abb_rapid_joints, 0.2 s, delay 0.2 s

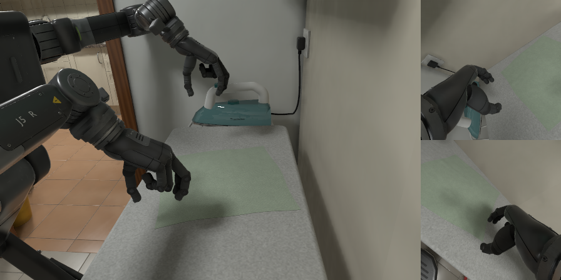R joints 78 42 -87 130 42 -83 77, 398 -86 944, 0 0 -100, 98 22 0, 59, tips 15 9 124, 24 80 125, 6 85 125, -10 41 67, -22 39 60. L joints 100 60 -90 124 63 -80 70, 450 228 1047, 0 0 -100, -100 -7 0, 59, tips 15 -9 124, 24 -80 125, 6 -85 125, -10 -40 66, -21 -39 60. Torso joints 314. Camera 575 -519 1254, -15 90 -42, 99 13 -7
T_ROB_R: MoveAbsJ [77.5,41.5,-86.6,130.2,42.3,-83.2,76.9], vmax, fine, tool0;
T_ROB_R: g_MoveTo 59.1;
T_ROB_R: Set_thumb [15.2,8.5,124.3];
T_ROB_R: Set_index [23.9,80.3,125.4];
T_ROB_R: Set_middle [6.1,84.8,125.4];
T_ROB_R: Set_ring [-9.7,40.7,66.7];
T_ROB_R: Set_little [-21.7,39.2,60.1];
T_ROB_L: MoveAbsJ [99.8,60.3,-89.6,124.3,63.3,-80.4,70.2], vmax, fine, tool0;
T_ROB_L: g_MoveTo 59.0;
T_ROB_L: Set_thumb [15.2,-8.5,124.3];
T_ROB_L: Set_index [23.7,-80.3,125.4];
T_ROB_L: Set_middle [5.8,-84.7,125.3];
T_ROB_L: Set_ring [-9.8,-40.2,66.5];
T_ROB_L: Set_little [-21.4,-39.4,59.9];
Set_torso [313.6];

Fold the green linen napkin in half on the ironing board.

T_ROB_R: MoveAbsJ [77.0,41.6,-87.0,130.3,41.5,-83.0,77.1], vmax, fine, tool0;
T_ROB_R: g_MoveTo 41.1;
T_ROB_R: Set_thumb [15.2,18.3,124.4];
T_ROB_R: Set_index [23.7,73.5,125.3];
T_ROB_R: Set_middle [6.0,73.4,125.4];
T_ROB_R: Set_ring [-9.8,40.7,66.5];
T_ROB_R: Set_little [-21.3,39.9,60.8];
T_ROB_L: MoveAbsJ [93.7,54.9,-94.7,133.6,51.9,-85.6,89.3], vmax, fine, tool0;
T_ROB_L: g_MoveTo 41.1;
T_ROB_L: Set_thumb [15.2,-18.3,124.4];
T_ROB_L: Set_index [23.8,-73.5,125.3];
T_ROB_L: Set_middle [5.8,-73.3,125.4];
T_ROB_L: Set_ring [-9.8,-40.5,66.6];
T_ROB_L: Set_little [-21.3,-39.4,59.9];
